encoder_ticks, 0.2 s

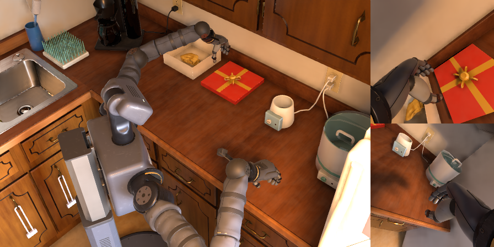R joints 123 81 -97 133 -98 69 -138, 458 -251 173, 15 3 -99, 96 24 15, 25, tips 15 27 125, 21 67 126, 4 67 125, -13 67 122, -28 69 110. L joints 99 60 -82 72 67 -74 35, 665 507 130, 1 1 -100, -92 -39 -1, 66, tips 15 -6 124, 21 -87 125, 4 -87 125, -12 -88 122, -28 -89 109. Torso joints 632. Camera -78 -1015 1381, 24 67 -71, 92 -38 -5
3452,2972,946,3557,937,2834,474,25,15,27,125,21,67,126,4,67,125,-13,67,122,-28,69,110,3170,2727,1117,2864,2806,1201,2447,66,15,-6,124,21,-87,125,4,-87,125,-12,-88,122,-28,-89,109,632

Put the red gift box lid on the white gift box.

3456,2970,950,3554,943,2839,472,26,15,27,125,21,67,126,4,67,125,-13,67,122,-28,69,110,3177,2678,1078,2863,2804,1208,2507,65,15,-6,124,21,-87,126,4,-87,125,-12,-88,122,-28,-89,109,629
